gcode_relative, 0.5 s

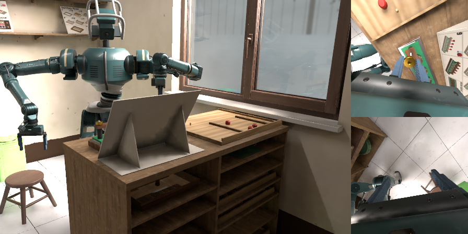R 281 -381 683, 0 0 -100, 0 -100 0, 110. L 390 287 952, 0 0 -100, 100 -7 0, 29. Base. Camera 1866 144 1244, -96 14 -25, 15 99 2

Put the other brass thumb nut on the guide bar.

T2 G91 G1 X3.8 Y-2.8 Z-15.1 A0.1 B0.1 C0.5 S23.4
